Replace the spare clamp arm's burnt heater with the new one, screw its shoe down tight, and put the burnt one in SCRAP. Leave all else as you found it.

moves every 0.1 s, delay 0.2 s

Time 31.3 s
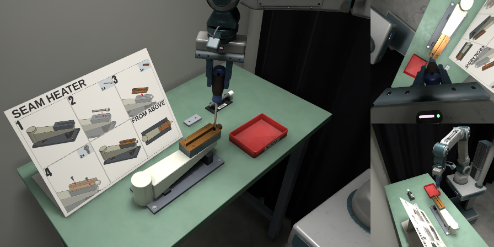C541 R518617420500600500401500510031e603560394

R500503500500463500500
R500503500499485500500
hold
hold
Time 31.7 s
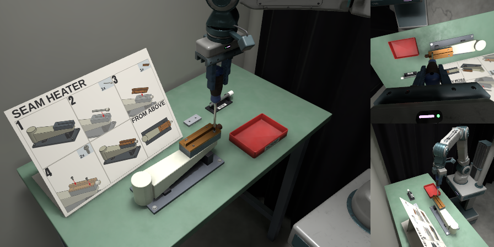C541 R518617420500600501420500440031e603560396

R500500500500486499500
R500497500500480499500
R500496501500506500500
R501497500500540500500
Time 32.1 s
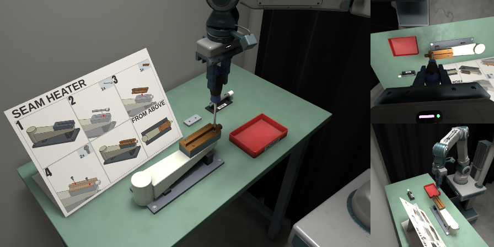C541 R518617420500600501426501432031e603560396

R501499499500557500500
R501500500500561500500
R502500500500561500500
R501500499500561500500
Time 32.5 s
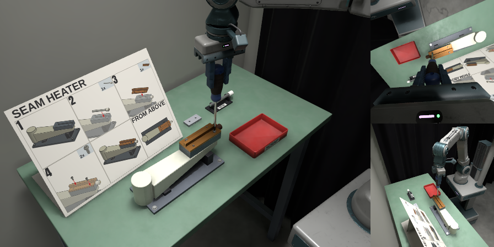C541 R518616420501600500406501467031e603560395

R500500499500561500500
R500499499500561500500
R500499499500561500500
R500500499500561500500
